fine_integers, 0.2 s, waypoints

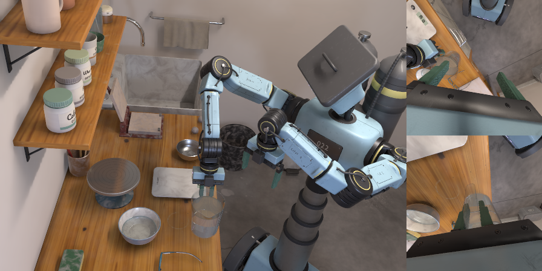R 470 -220 123, 17 17 -97, -71 70 0, 22. L 418 -59 331, 0 0 -100, 0 100 0, 110. Camera 1329 420 1241, -62 -49 -61, -68 72 10
46976,-22011,12272,-11259,26833,1385,2190,41821,-5865,33085,19,-31405,-7,11000

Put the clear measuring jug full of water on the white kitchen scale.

46942,-21950,13138,-11212,26637,1383,42,41757,-5839,33086,15,-31410,-11,11000
